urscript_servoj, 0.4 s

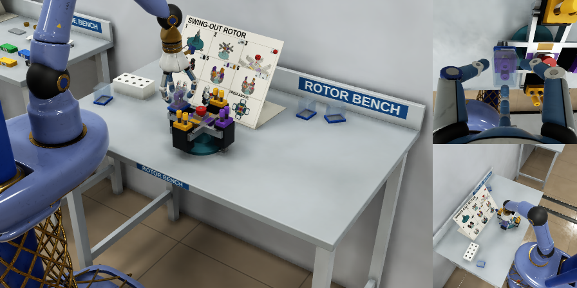R joints -8 19 -34 121 16 41 84, 417 -144 152, 4 -2 -100, -51 -86 0, 61, tips 0 -39 146, 33 20 146, -33 19 146. Torso joints 594. Base. Camera -783 -1144 943, 69 49 -53, 57 -82 -1
servoj([-0.1340, 0.3321, -0.5903, 2.1165, 0.2746, 0.7227, 1.4708])
rq_move(145)
set_thumb([0.000, -0.039, 0.146])
set_index([0.033, 0.020, 0.146])
set_middle([-0.033, 0.019, 0.146])
set_torso([0.594])
set_base([0.000, 0.000, 0.0000])

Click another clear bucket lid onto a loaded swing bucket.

servoj([-0.2489, 0.2362, -0.6088, 2.0970, 0.1794, 0.8260, 1.6118])
rq_move(144)
set_index([0.033, 0.019, 0.146])
set_base([0.000, 0.000, -0.0001])
